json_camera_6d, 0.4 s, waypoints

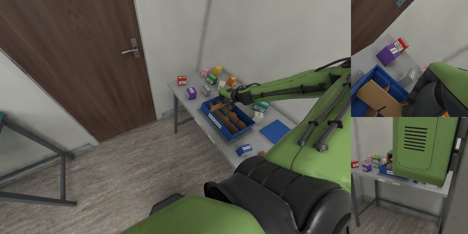R 281 -95 758, 15 38 91, -43 -80 41, 0, tips 15 39 124, 17 52 126, 7 45 62, -10 43 56. Base. Head -25 52. Camera 654, 0 -61 -79
{"arm": {"position": [0.281, -0.095, 0.758], "rotation": [-0.889, 0.457, -0.042, -0.433, -0.804, 0.407], "gripper": 0.000, "thumb": [0.015, 0.039, 0.124], "index": [0.017, 0.052, 0.126], "middle": [0.007, 0.045, 0.062], "ring": [-0.010, 0.043, 0.056]}, "base": [0.000, 0.000, 0.000], "head": [-0.438, 0.909]}

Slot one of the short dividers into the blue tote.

{"arm": {"position": [0.281, -0.093, 0.760], "rotation": [-0.889, 0.456, -0.042, -0.432, -0.804, 0.408], "gripper": 0.000, "thumb": [0.016, 0.048, 0.121], "index": [0.018, 0.041, 0.122], "middle": [0.007, 0.045, 0.062], "ring": [-0.010, 0.042, 0.056]}, "base": [0.000, 0.000, 0.000], "head": [-0.437, 0.909]}
